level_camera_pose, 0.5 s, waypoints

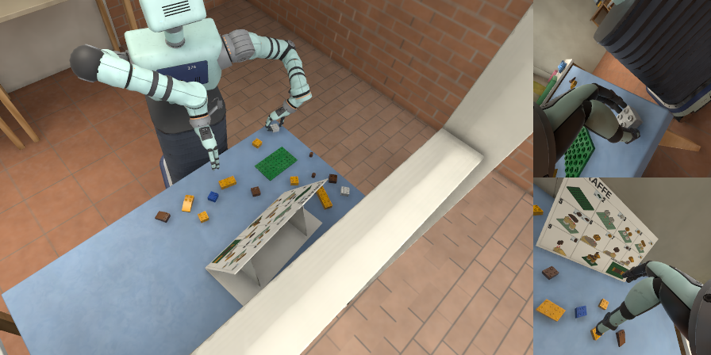R -130 910 685, 0 100 0, 36 0 -93, 81, tips 13 -10 103, 18 89 104, 3 89 105. L 102 1136 1029, 0 100 0, 92 0 39, 41, tips 13 -12 105, 18 -67 106, 4 -65 105. Camera 1156, 5 83 55, 100 -6 0
R468728421500600500536500407081t500500500i500500500m500500500 L525784507500600500592500539041t500500500i500500500m500500500

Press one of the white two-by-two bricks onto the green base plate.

R467728421500600500536500407081 L525784507500600500592500539025t500493500i500511500m500509500
